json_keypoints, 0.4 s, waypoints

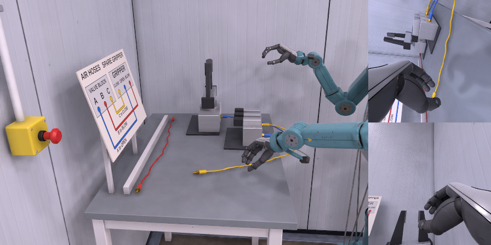R 555 -190 1212, 75 57 -34, 59 -35 73, 26, tips 15 26 125, 21 67 126, 4 67 125. L 531 384 957, 59 19 -79, -45 88 -13, 26, tips 15 -26 124, 22 -67 125, 4 -67 125. Base. Camera 352 1417 1520, 35 -87 -36, -93 -35 -5
{"right": {"points": [464.6, -257.9, 1252.3, 541.1, -181.6, 1195.1, 568.4, -197.8, 1228.8], "thumb": [14.7, 25.9, 124.6], "index": [21.1, 67.1, 125.6], "middle": [4.1, 67.3, 125.4]}, "left": {"points": [460.5, 361.7, 1051.9, 520.5, 404.6, 954.5, 541.4, 364.0, 960.3], "thumb": [14.6, -26.0, 124.1], "index": [21.6, -66.9, 125.2], "middle": [3.8, -67.2, 125.3]}, "base": [0.0, 0.0, 0.000]}

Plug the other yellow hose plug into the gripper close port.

{"right": {"points": [464.8, -257.1, 1252.3, 541.3, -180.8, 1195.2, 568.5, -196.9, 1228.8], "thumb": [14.8, 25.9, 124.6]}, "left": {"points": [460.5, 361.7, 1051.9, 520.4, 404.7, 954.5, 541.3, 364.0, 960.3], "thumb": [14.8, -25.9, 124.1], "index": [21.6, -67.0, 125.2], "middle": [3.8, -67.1, 125.3]}, "base": [9.5, -1.6, 0.000]}
